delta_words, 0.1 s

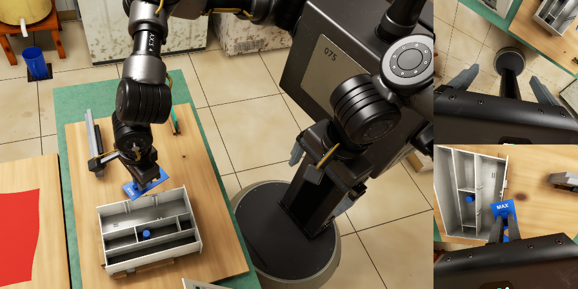R -111 791 439, 0 100 0, -65 0 76, 11. L 236 577 334, 0 100 0, -57 0 82, 110. Base. Camera 909, 7 81 58, 100 -9 0

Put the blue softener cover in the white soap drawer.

R right 14 down 2 near 39 cw 9 close 11 L right 0 B500500500
